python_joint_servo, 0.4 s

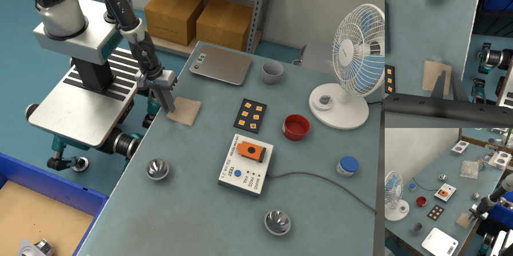R joints -65 38 11 127 -56 4 130, 113 428 30, 0 24 -97, 0 -97 -24, 20. Torso joints 185. Camera 703 757 890, -52 -21 -83, -37 93 -1
arm.servo_j([-1.141, 0.655, 0.201, 2.225, -0.985, 0.067, 2.267])
arm.gripper.move(0.020)
torso.move(0.185)

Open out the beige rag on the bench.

arm.servo_j([-1.576, 0.682, -0.354, 2.400, -0.728, -0.492, 2.092])
arm.gripper.move(0.024)
